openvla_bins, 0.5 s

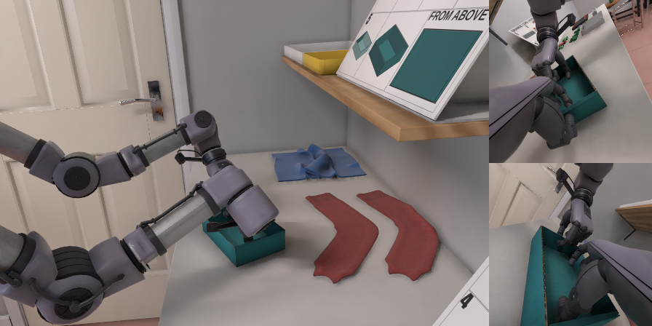R 11 168 895, 7 76 65, -3 -65 76, 41, tips 16 8 114, 24 84 119, 5 44 74, -11 40 66, -27 38 59. L -46 133 982, 9 94 32, -55 -23 80, 0, tips 16 -39 105, 22 -55 110, 5 -45 63, -12 -42 56, -27 -39 52. Base. Camera 490, -6 -93 -35

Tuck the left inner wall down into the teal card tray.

128 128 128 128 128 128 138 128 128 128 128 128 128 128 128 128 128 128 128 128 128 128 131 138 131 128 128 128 0 128 128 128 128 128 128 128 128 128 128 127 127 128 127 127 128 128 128
